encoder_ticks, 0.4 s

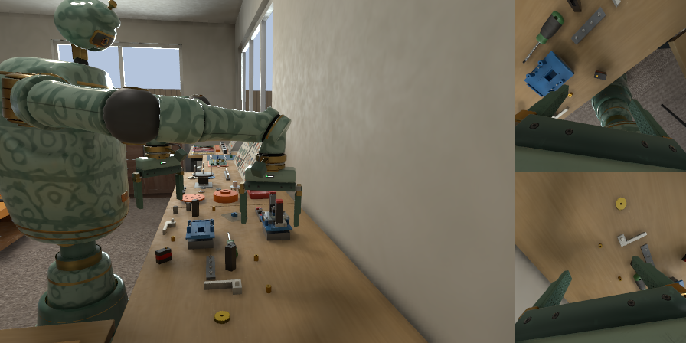R joints 90 42 -91 78 118 -102 -9, 558 -279 966, 0 0 -100, -98 21 0, 110. L joints 95 -7 -99 107 116 -98 94, 277 -97 966, 0 0 -100, -77 -64 0, 110. Torso joints 350. Base. Camera 455 -958 1216, 11 97 -20, 99 -11 1
3076,2520,1017,2936,3394,885,1943,110,3127,1970,921,3263,3365,930,3119,110,350,0,0,2048

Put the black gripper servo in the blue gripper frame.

2993,2498,1025,2886,3312,968,1884,65,3049,1966,865,3226,3269,966,3089,72,350,0,0,2048
